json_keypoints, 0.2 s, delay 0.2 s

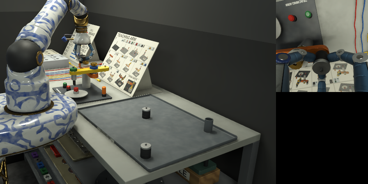R 423 507 143, 1 1 -100, 64 77 1, 28, tips 0 -23 132, 19 10 132, -18 10 132. Base. Camera -82 -987 499, 47 82 -32, 87 -49 3
{"arm": {"points": [422.6, 505.5, 263.2, 407.9, 488.5, 142.9, 438.8, 525.2, 143.5], "thumb": [0.0, -23.3, 131.7], "index": [19.2, 10.0, 132.0], "middle": [-18.4, 10.1, 131.9]}, "base": [0.0, 0.0, 0.000]}

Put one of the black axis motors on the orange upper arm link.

{"arm": {"points": [422.8, 505.9, 253.0, 412.8, 494.5, 132.8, 434.2, 519.9, 133.2], "thumb": [0.0, -11.1, 124.6], "index": [0.0, 0.4, 118.8], "middle": [0.2, 1.0, 119.6]}, "base": [0.2, 0.2, 0.000]}
